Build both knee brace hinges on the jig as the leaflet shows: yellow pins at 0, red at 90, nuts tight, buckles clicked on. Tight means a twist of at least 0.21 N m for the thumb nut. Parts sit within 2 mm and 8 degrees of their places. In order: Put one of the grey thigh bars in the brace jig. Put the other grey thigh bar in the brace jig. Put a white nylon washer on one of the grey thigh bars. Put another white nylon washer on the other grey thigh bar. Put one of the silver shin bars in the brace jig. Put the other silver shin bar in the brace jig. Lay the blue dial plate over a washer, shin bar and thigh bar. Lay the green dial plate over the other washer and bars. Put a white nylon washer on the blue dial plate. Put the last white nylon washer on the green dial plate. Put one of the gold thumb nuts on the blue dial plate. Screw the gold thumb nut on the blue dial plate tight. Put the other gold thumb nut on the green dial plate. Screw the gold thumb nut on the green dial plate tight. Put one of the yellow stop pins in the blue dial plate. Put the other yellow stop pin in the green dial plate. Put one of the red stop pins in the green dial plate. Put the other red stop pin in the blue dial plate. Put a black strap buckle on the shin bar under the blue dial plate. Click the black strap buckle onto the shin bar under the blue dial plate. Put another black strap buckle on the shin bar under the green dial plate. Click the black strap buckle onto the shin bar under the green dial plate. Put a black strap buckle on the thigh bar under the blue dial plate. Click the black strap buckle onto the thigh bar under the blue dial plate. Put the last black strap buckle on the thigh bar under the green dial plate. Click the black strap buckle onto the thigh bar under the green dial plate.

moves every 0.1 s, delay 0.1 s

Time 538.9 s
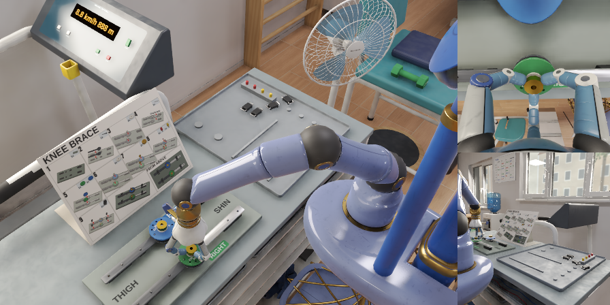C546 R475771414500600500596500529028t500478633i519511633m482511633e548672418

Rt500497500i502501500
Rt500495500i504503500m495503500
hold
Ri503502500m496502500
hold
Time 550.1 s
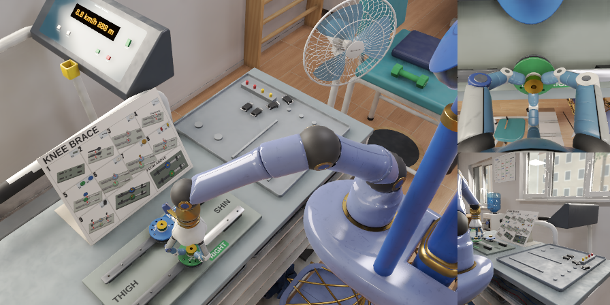C546 R475771414500600500596499529031t500476632i521511633m480511633e547672418

hold
hold
Ri500501500
hold
R500500500500497500500
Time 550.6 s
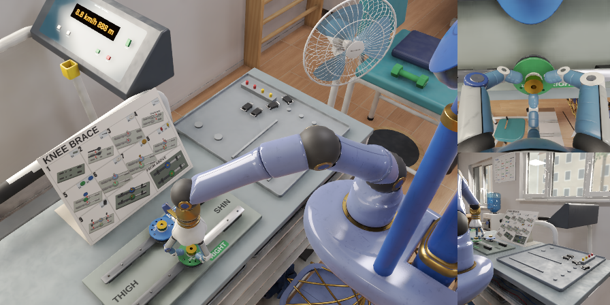C546 R475771414501600500596499529040t500472632i525513633m476513633e547672418

R500500500500485500500
R500500500499471500500
R501499500499463500500
R501499501500460500500
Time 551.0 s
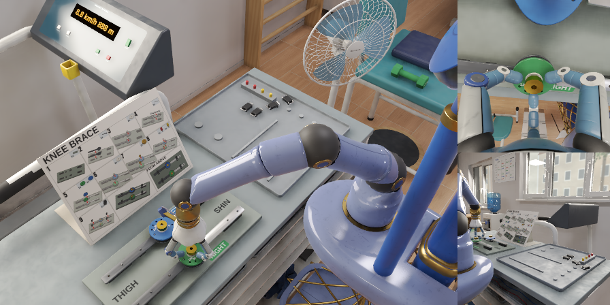C546 R475772414501600500587500550040t500472632i524514633m476513633e547672420

R500500500500458500500
R500500500500457500500
R500499500500455500500
R501499500499454500500
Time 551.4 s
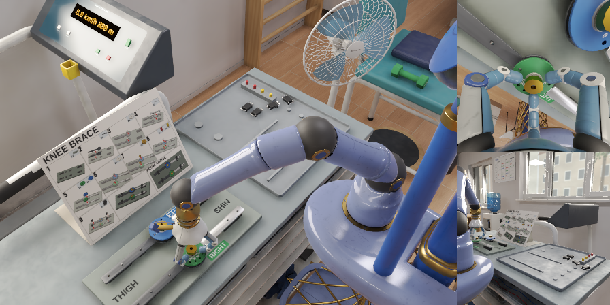C546 R476771415501600500540499591040t500472632i524514633m476513633e546670425

R500500500499452500500
R500500501500451500500
R500500501500451500500
R500500500499450500500
